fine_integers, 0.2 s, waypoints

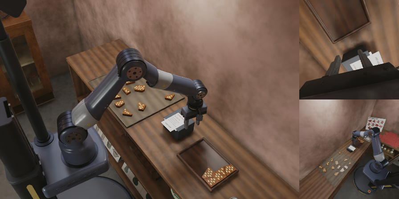R 584 -121 118, 0 -1 -100, -99 11 0, 53. Base. Camera -22 -787 1130, 35 63 -69, 87 -49 0
58403,-12134,11779,20988,-23331,67,5256,0,0,0

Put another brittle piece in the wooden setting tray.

58987,-9021,11859,22774,-21604,-5,5256,-3,24,0
